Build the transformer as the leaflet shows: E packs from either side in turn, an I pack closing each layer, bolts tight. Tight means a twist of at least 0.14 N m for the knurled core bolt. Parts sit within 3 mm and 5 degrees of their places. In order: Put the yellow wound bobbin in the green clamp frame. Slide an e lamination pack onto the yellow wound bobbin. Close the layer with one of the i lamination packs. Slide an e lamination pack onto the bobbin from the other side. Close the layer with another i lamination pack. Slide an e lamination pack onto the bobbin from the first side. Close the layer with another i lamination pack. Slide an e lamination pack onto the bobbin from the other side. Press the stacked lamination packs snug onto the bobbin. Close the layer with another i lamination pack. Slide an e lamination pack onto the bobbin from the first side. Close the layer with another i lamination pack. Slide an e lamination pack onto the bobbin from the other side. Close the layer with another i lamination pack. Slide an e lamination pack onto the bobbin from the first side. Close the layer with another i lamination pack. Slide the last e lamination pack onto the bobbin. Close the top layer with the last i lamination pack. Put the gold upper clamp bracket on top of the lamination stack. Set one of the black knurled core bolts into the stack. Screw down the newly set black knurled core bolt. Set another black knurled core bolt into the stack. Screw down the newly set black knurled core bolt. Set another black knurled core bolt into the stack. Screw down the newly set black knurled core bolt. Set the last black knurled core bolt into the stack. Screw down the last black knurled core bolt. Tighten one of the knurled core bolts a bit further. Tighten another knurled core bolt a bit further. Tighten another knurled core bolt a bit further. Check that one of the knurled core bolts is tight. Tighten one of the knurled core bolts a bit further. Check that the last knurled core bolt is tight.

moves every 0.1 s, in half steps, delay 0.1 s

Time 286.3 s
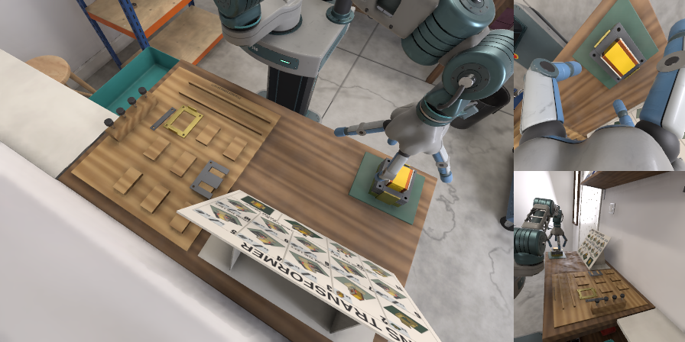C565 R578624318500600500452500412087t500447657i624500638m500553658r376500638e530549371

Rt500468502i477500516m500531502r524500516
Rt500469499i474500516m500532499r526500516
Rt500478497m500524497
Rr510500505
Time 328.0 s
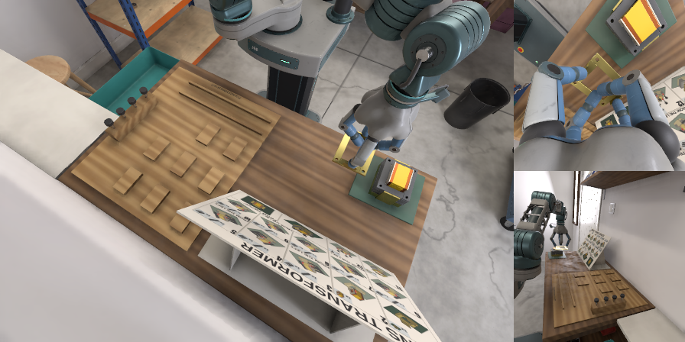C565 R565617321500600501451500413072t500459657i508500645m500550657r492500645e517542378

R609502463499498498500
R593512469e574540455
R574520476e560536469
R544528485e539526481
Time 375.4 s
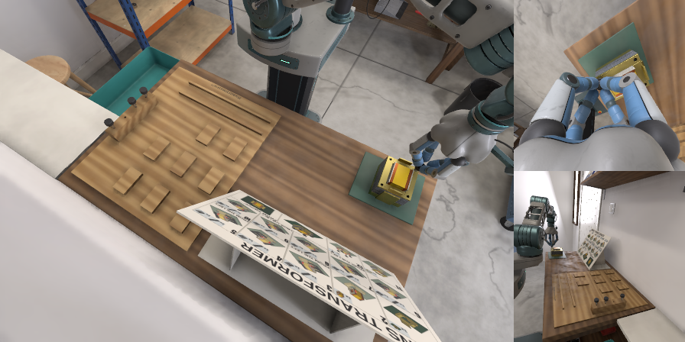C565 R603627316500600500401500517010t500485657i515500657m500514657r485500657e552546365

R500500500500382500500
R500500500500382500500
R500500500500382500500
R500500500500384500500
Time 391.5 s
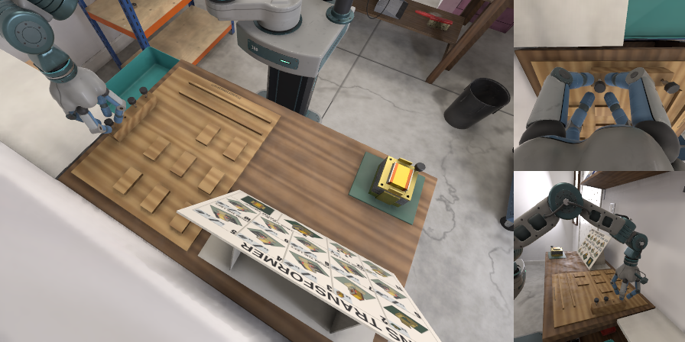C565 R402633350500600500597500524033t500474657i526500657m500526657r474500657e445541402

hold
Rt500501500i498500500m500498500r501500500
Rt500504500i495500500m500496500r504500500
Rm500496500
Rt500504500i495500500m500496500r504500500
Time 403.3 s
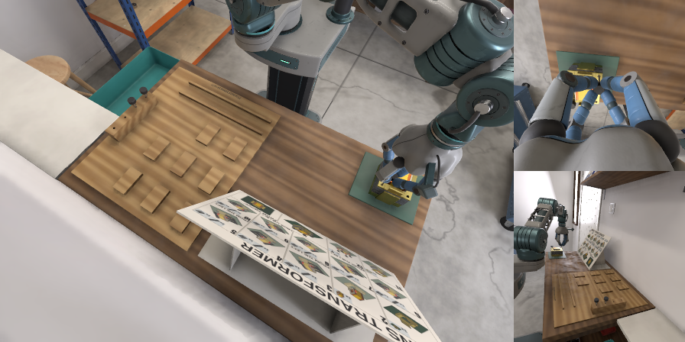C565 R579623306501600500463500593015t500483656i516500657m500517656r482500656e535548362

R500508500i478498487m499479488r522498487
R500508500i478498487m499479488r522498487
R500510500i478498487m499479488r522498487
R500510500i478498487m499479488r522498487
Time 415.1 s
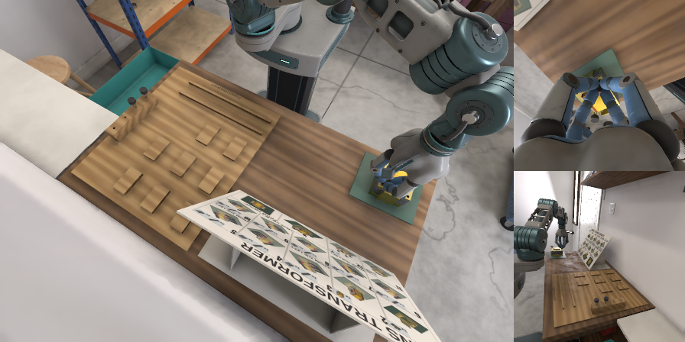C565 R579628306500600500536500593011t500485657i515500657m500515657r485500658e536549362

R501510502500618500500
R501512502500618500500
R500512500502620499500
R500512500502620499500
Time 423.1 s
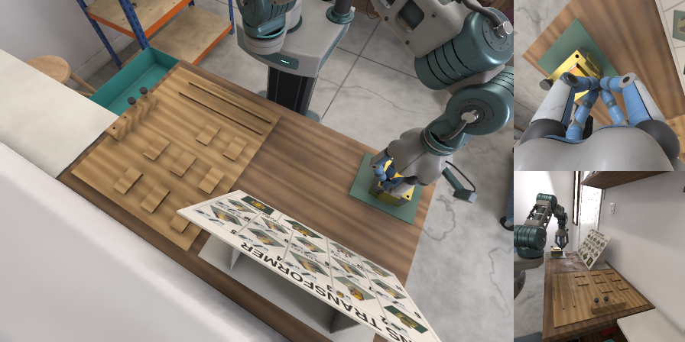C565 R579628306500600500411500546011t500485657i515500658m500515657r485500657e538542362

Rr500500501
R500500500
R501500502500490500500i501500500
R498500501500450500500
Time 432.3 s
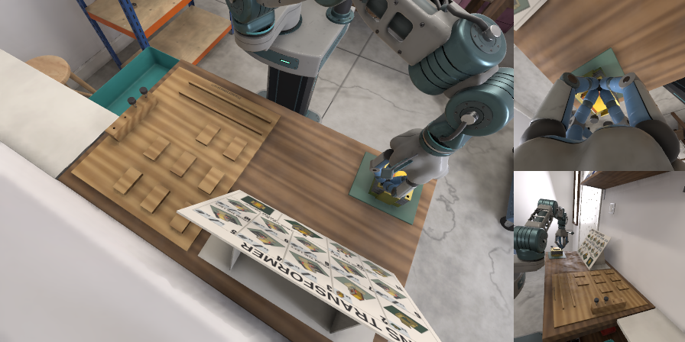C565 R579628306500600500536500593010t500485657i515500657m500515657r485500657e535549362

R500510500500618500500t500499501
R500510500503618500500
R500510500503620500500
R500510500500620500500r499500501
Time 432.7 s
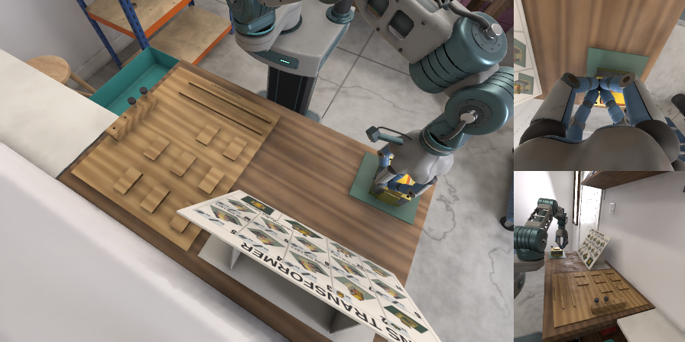C565 R579628306500600500595500532010t500485658i515500657m500514658r485500657e536548362

R500510500500618500500
R500510500502618499500m500501501e499506496
R500510500503620500500
R500510500501620502500m500502500
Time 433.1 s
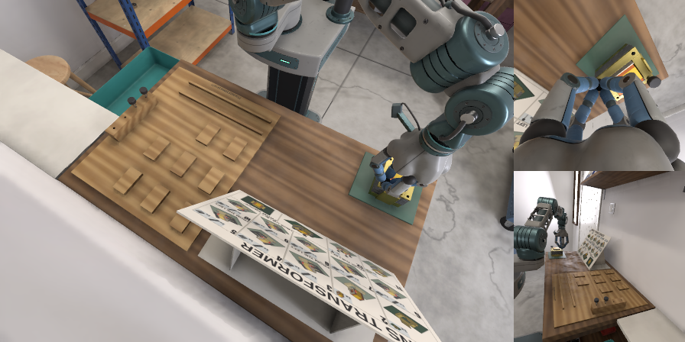C565 R579628306500600500585500447010t500485658i515500657m500514658r484500658e536547362

R500510500500618500500
R500510500500618500500t500500499r501500500
R500510500502620499500
R500510500500620500500
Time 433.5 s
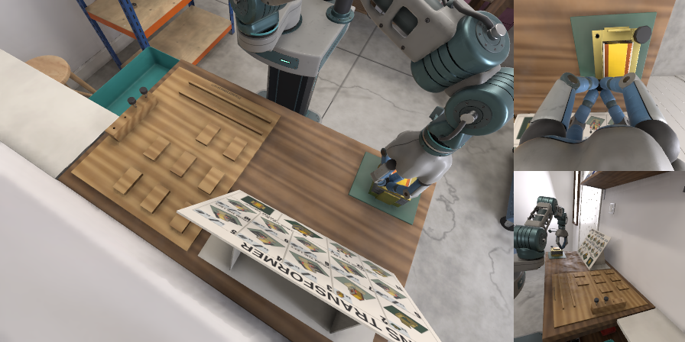C565 R579628306500600500513500401012t500485658i515500657m500516657r484500658e537546362

R501510502500618500500i501500501r501500499e503500500
R500510500500618500500t500501500e502504499
R500510500502618499500m500499500
R500510500502620499500
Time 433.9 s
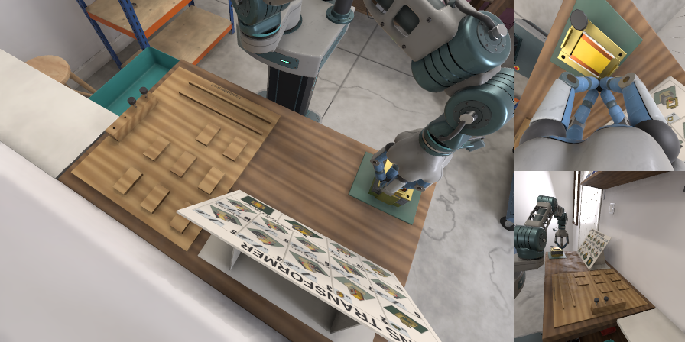C565 R579629306500600500432500427012t500484657i515500657m500516657r484500658e537545362

R500510500500620500500r502500499
R500508500501618502500
R500500500501618502500m500498500
R500494500500612500500t500501501e501496502
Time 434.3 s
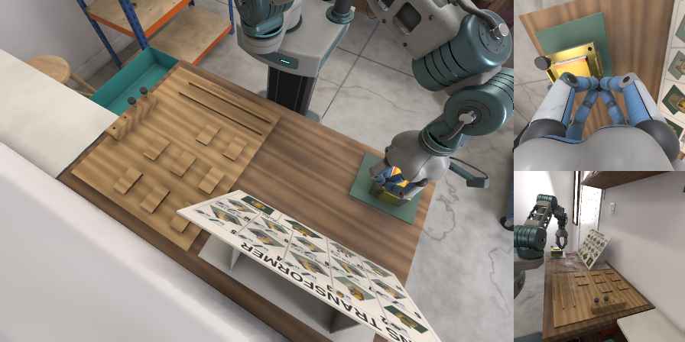C565 R579629306500600500400500506012t500485657i515500657m500516658r484500657e538543362

R500492500500570500500r503500500
R500496500500526500500r501500500
hold
Rt500499499i499500499m500501500r499500500
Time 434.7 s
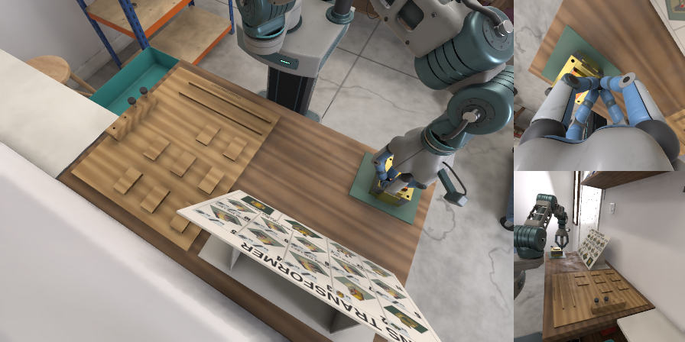C565 R579627306500600500417500556010t500486658i516500658m500514658r486500657e538543362

R498498501500490500500
R500498503500450500500
R501498502500408500500
R500498500500388500500
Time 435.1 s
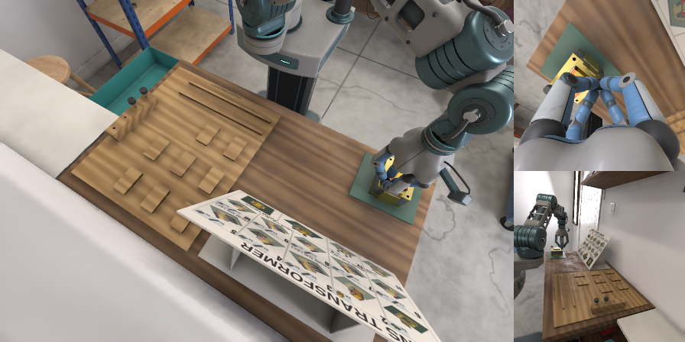C565 R579627306500600500410500543011t500485657i515500657m500515658r486500657e538542362

R500500500500382500500
R500500500500382500500
R500500500500382500500e494510499
R500500500500382500500
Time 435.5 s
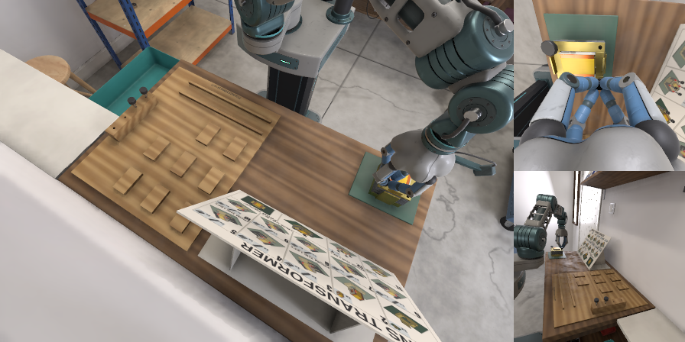C565 R579627306500600500409500459011t500485657i515500657m500515658r485500657e538543362

R498500501500384500500
R500500500500384500500
R500500500500382500500
R498500501500382500500e496512498
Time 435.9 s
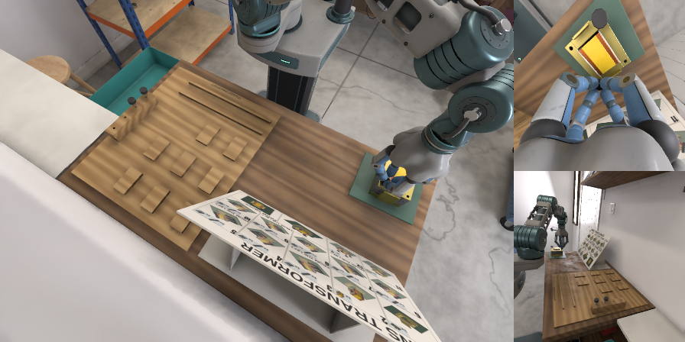C565 R579627306500600500473500404011t500485657i515500657m500515658r485500657e537544362

R500500500501382502500
R500500500501382502500
R500500500500384500500
R498500501500384500500
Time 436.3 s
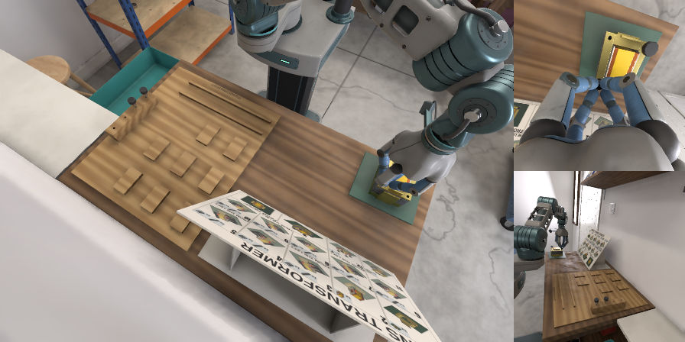C565 R580627306500600500566500425011t500485657i515500657m500515658r485500657e536546362

R498500501500382500500
R503500500500382500500e497508503
R502500499500382500500
R499500498500384500500
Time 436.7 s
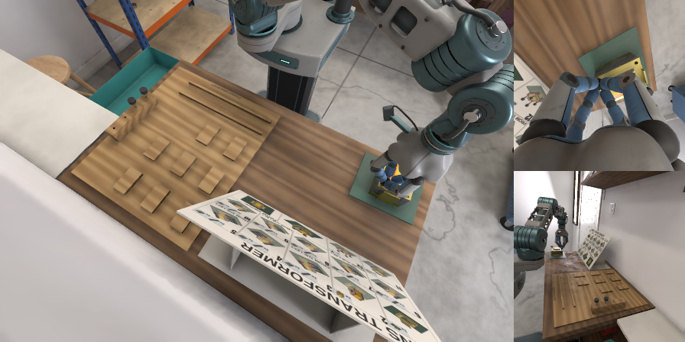C565 R580627306500600500600500492011t500485657i515500657m500515658r485500657e536547362

R500500500500384500500
R501500502500382500500
R500500503500382500500e497508503
R498500501500382500500
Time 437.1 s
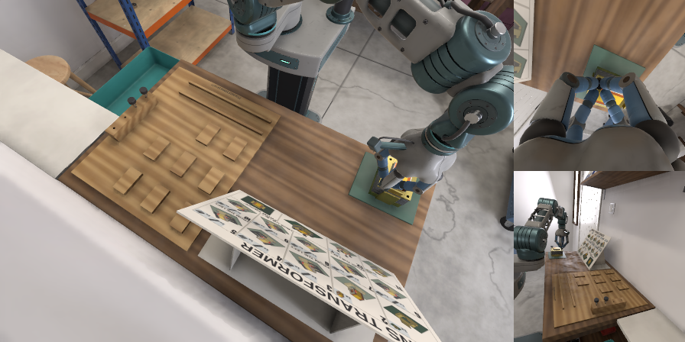C565 R580627306500600500569500572011t500485657i515500657m500515658r485500657e536548362

R499500498499382498500
R500500500499384498500
R500500500498400501500
R500508500498480501500
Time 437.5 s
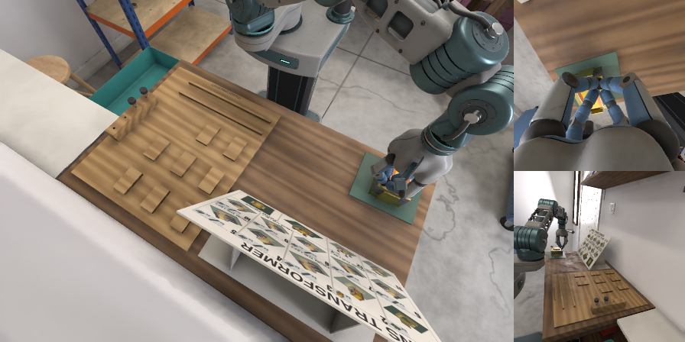C565 R579627306500600500489500599011t500485657i515500657m500515658r485500657e535549362

R501516502500568500500
R498514501500610500500e500504500
R498510501500618500500i501500501e500504500
R500508500502620499500e497504497
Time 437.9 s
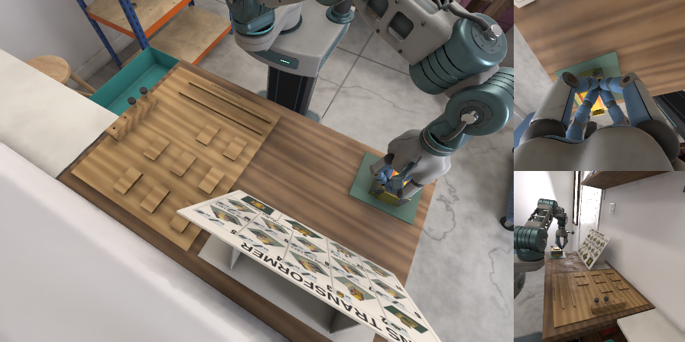C565 R579628306500600499515501599011t500485657i514500656m500515657r485500657e536549362

R500508500502620499500
R500510503501618502500t500501501
R501508502501618502500i502500502
R501508502500620500500
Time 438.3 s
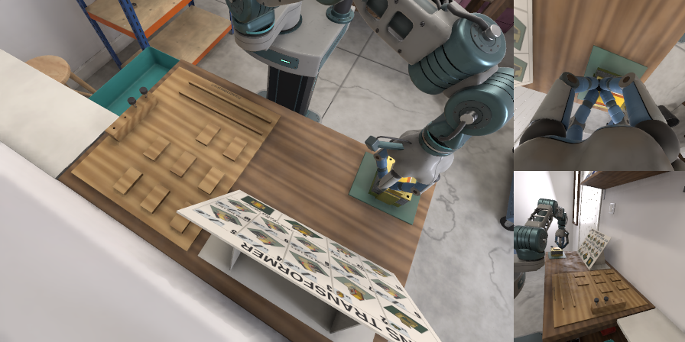C565 R579629306500600499586500552012t500484657i514500657m500515657r485500657e536548362

R500510500502620499500
R501510502502618499500i502500501m500499500e500504497
R501510502500618500500t500501499i503500501e501502502
R501510502500618500500e501500502
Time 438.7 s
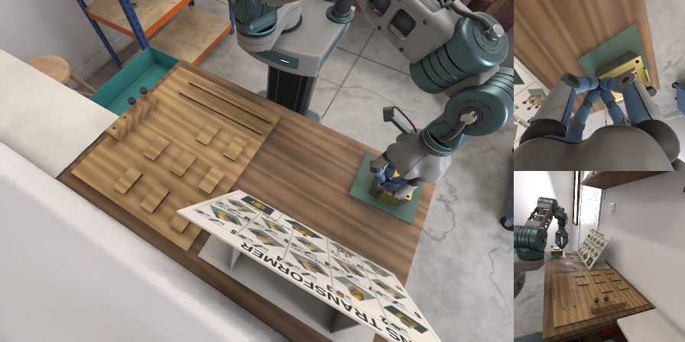C565 R579628306500600500594500467011t500485658i514500657m500515658r485500657e536547362

R501510502502618499500
R501508502502618499500r501500500
R501508502502620499500
R501508502502620499500r501500501
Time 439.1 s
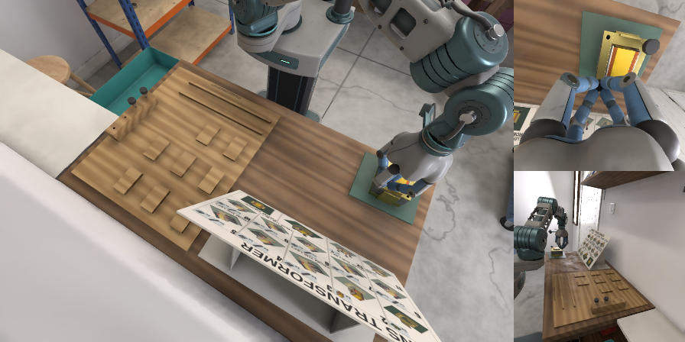C565 R579629306500600499535499406011t500485658i516500658m500515658r485500657e536546362

R501508502501618502500
R501508502501618502500t500502499i499500500e506502498
R501508502500618500500r501500500e502502499
R501508502500618497500m500499499e497498500
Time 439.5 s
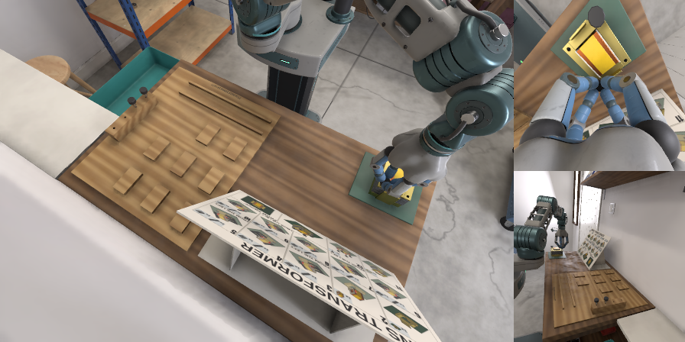C565 R579629306499600500449500414011t500485657i517500658m500515658r485500658e537545362

R501510502502620499500e500498497
R501508502500620500500i498500499r501500499e504498499
R501508502500618500500t500501500m500498499
R500498500500618500500
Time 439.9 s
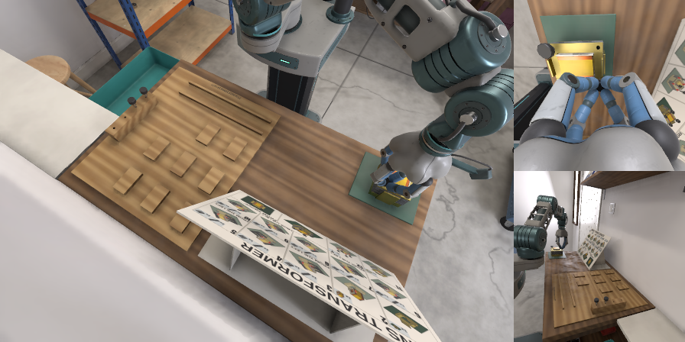C565 R579629306500600500401500484011t500485657i517500658m500516657r485500658e537544362

R500490500500610500500i497500499
R500492500500570500500
R498496501500526500500i499500499
Rt500499500m500501501
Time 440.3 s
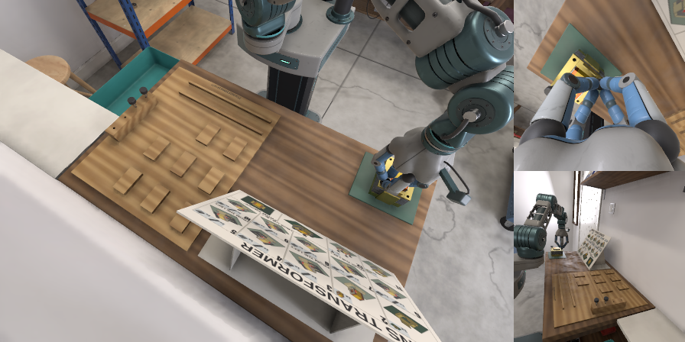C565 R579627306500600500416500554009t500486657i514500658m500514657r485500657e538542362

Ri501500500
R500498500t500493500i507500500m500506500r494500500
R500488500t500489500i512500500m500511500r489500500
R497478503500498500500
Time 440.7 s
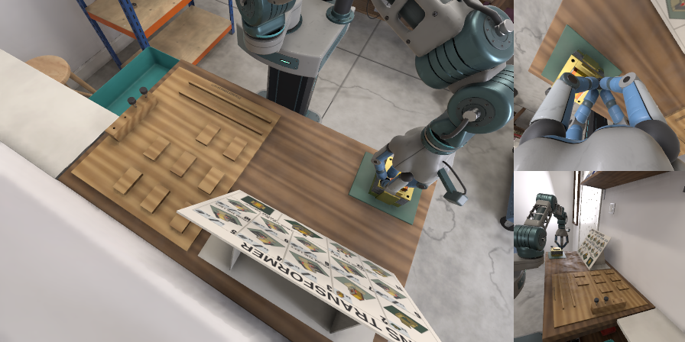C565 R579627306500600500417500556013t500484657i516500657m500516657r485500657e538542362

R480468511500492500500r493500500
R458464518500482500500
R429468529500470500500t500499500
R406478543502460499500
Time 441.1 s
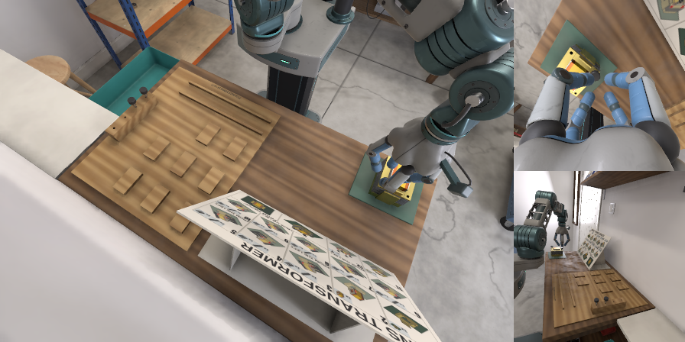C565 R575621308500600500414500550032t500475657i526500657m500525657r475500657e534538365

R391488550502454499500
R385498552501452502500
R385504552501452502500
R387504551501452502500e422480556
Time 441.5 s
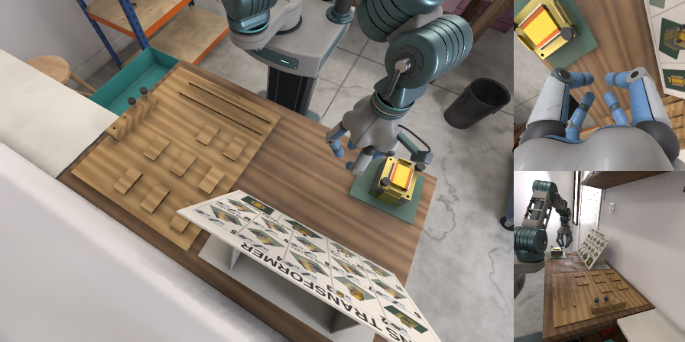C565 R553618318500600499402500520033t500474657i526500657m500526657r474500657e516529376

R387504551503450500500
R388502552503450500500
R391500550500452500500
R388500549500452500500
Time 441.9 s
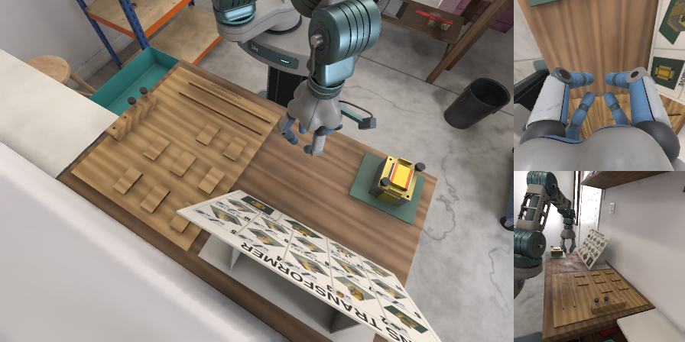C565 R528619329500600500402500483033t500474657i526500657m500526657r474500657e500524389

R384500553501452502500
R383500553501450502500
R386500553503450500500
R385502552503452500500
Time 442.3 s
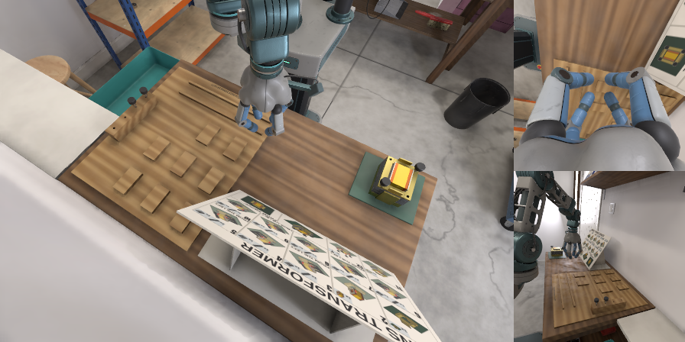C565 R503619341500600499414500448033t500474657i526500657m500526657r474500657e487520403

R387504551501452502500
R388504552501450502500
R388504552501450502500
R387504551501452502500
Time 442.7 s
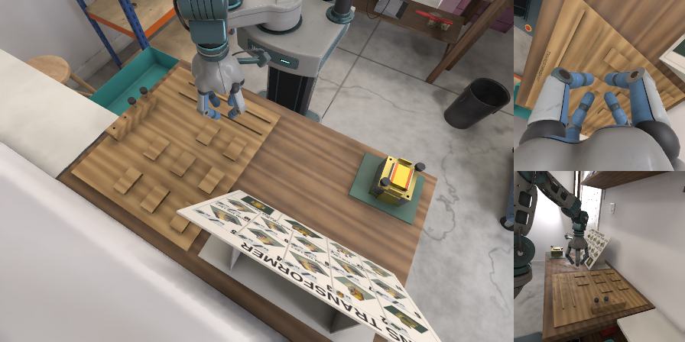C565 R479620352500600500439500421033t500474657i526500657m500526657r474500657e479519415

R388504549500452500500
R388502549500450500500
R385500549501450502500
R385502549500452503500
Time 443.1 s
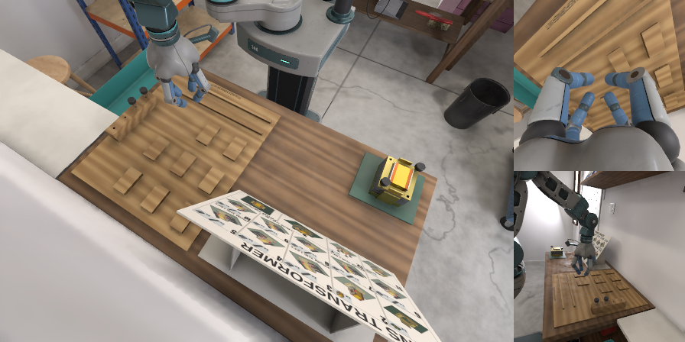C565 R454621363501600500472500404033t500474657i526500657m500526657r474500657e472519423

R388506547500452503500e462514520
R394510547501454502500
R410518542500460500500
R430526531498468501500
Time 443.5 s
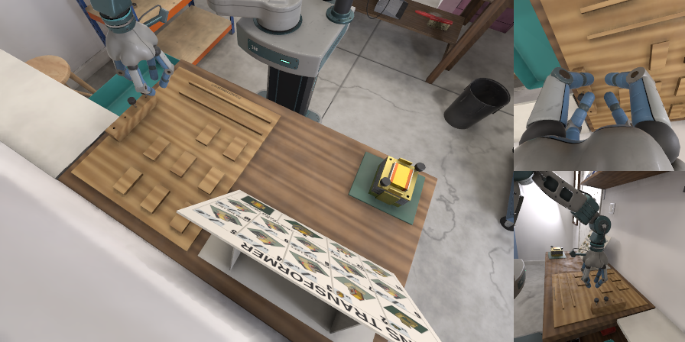C565 R430622374500600500507500400033t500474657i526500657m500526657r474500657e464522427

R455524521500480503500
R478518510500490503500
R493510503
hold
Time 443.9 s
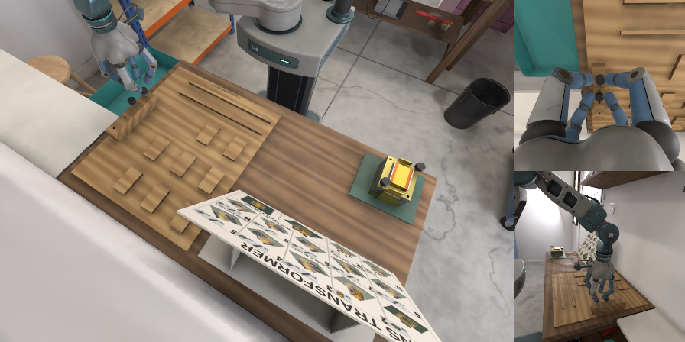C565 R419627379500600500524500403033t500474657i526500657m500526657r474500657e458524427

hold
R502500499
hold
hold
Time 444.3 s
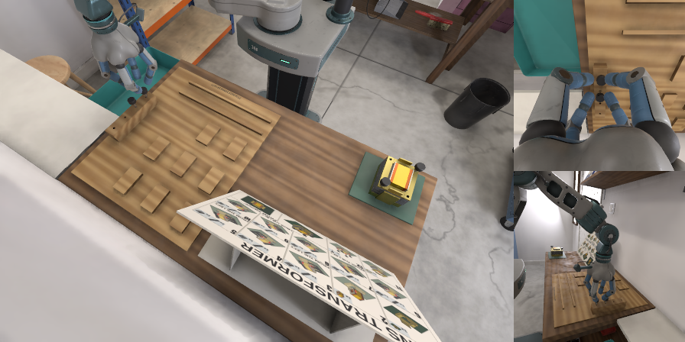C565 R419627379500600500524500403033t500474657i526500657m500526657r474500657e458524427

R503508500
R504516499
R506524501
R506526501
